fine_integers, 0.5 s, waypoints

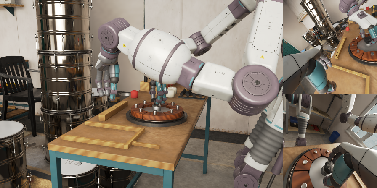R 473 96 90, 1 1 -100, -66 76 0, 62, tips 21 17 153, 34 99 155, 9 99 155. L 571 386 165, 0 0 -100, -76 64 0, 57, tips 21 -19 153, 34 -96 155, 9 -97 155. Camera 103 1283 390, 34 -91 -22, -94 -35 1
47256,9551,9001,-10947,29306,78,6181,2123,1697,15343,3397,9921,15511,869,9915,15487,57112,38555,16501,-13226,28463,39,5652,2138,-1943,15309,3369,-9616,15471,897,-9655,15460

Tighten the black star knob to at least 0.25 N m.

47423,9839,9025,-20907,23430,34,6213,2133,1675,15342,3399,9938,15513,869,9918,15482,57105,38571,16497,-13226,28465,9,5646,2125,-1873,15310,3371,-9605,15472,895,-9667,15457
